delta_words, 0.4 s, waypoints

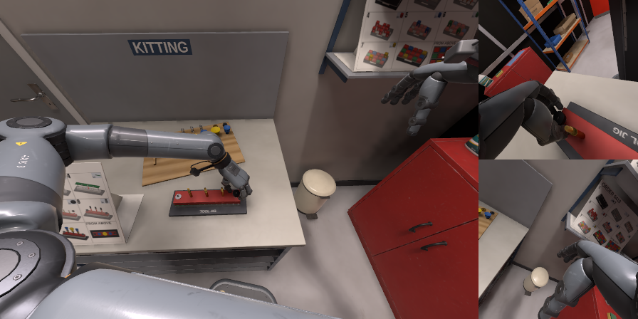R 372 233 336, 0 100 0, 18 0 98, 96, tips 17 -13 122, 29 106 123, 6 107 125, -18 107 121. L -14 572 318, -2 100 -1, -89 -1 45, 32, tips 17 -23 123, 26 -71 124, 6 -71 124, -13 -40 67. Base. Head 10 50. Camera 1500, 0 77 64, 100 0 0

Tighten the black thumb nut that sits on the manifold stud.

R right 1 down 1 near 1 tipaway 0 L right 2 ccw 35 close 1t500500500i500500500m500501500r500500500 B500500500
